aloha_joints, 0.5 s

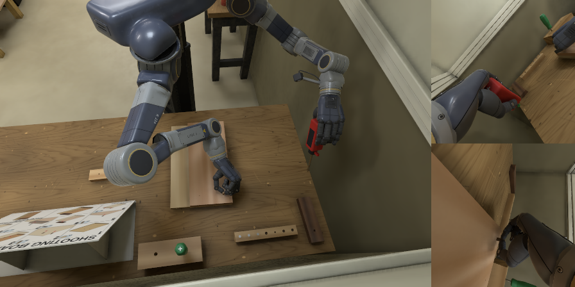R joints 58 84 -138 124 -3 -88 64, 412 -329 48, 23 -75 -62, 95 30 0, 0, tips 18 35 107, 19 53 108, 7 44 64, -10 41 58, -22 41 52. L joints 30 57 -61 90 73 -53 -28, 561 -22 185, 30 -35 -89, -34 83 -44, 31, tips 32 -24 123, 17 -72 125, 4 -67 124, -12 -62 121, -27 -85 110. Torso joints 603. Base. Camera 490 -516 819, -26 38 -89, 80 59 2
[0.523, 0.995, -1.070, 1.564, 1.271, -0.917, -0.491, 0.32, 0.032, -0.024, 0.123, 0.017, -0.072, 0.125, 0.004, -0.067, 0.124, -0.012, -0.062, 0.121, -0.027, -0.085, 0.110, 1.007, 1.463, -2.416, 2.161, -0.045, -1.539, 1.117, 0.00, 0.018, 0.035, 0.107, 0.019, 0.053, 0.108, 0.007, 0.044, 0.064, -0.010, 0.041, 0.058, -0.022, 0.041, 0.052, 0.603, 0.000, 0.000, 0.000]

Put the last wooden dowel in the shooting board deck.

[0.523, 0.997, -1.070, 1.564, 1.272, -0.918, -0.490, 0.16, 0.023, -0.064, 0.106, 0.019, -0.044, 0.116, 0.005, -0.054, 0.118, -0.012, -0.062, 0.121, -0.027, -0.085, 0.110, 1.003, 1.453, -2.421, 2.152, -0.051, -1.541, 1.119, 0.01, 0.018, 0.040, 0.105, 0.020, 0.048, 0.106, 0.007, 0.044, 0.064, -0.010, 0.041, 0.058, -0.021, 0.041, 0.052, 0.603, 0.000, 0.000, 0.001]
